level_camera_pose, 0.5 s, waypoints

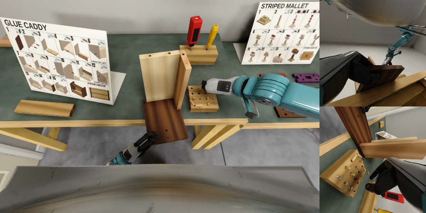R 207 465 343, 10 76 64, -99 0 16, 8, tips 15 31 124, 15 63 125, 6 44 74. L -22 556 153, 79 8 60, -7 100 -4, 11, tips 24 -37 123, 20 -63 126, 4 -63 126. Base. Head 0 62. Camera 1365, 0 88 47, 100 0 0
R552616336510576564401500516008t500500500i500500500m500500500 L494639288579508560493600496011t500500500i500500500m500500500 B500500500 E500500

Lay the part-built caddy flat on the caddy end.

Ri500501500 L493639294581509558493600495000t504459473i500532484m501519491
